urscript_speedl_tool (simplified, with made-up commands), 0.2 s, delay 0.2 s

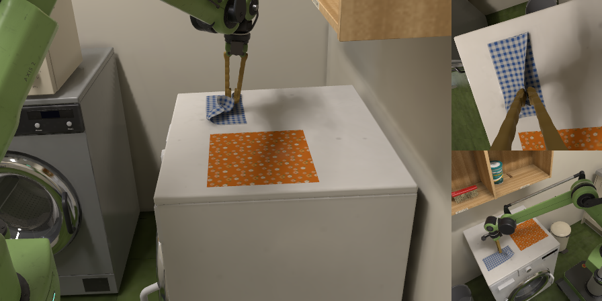R -9 518 1306, -12 99 0, 99 12 0, 2. Camera 1414, -2 46 89, 100 5 0

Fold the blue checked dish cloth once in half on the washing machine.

speedl(in_tool([0.000, 0.008, 0.017, 0.21, -0.02, 0.00]), a=5)
rq_move(255)
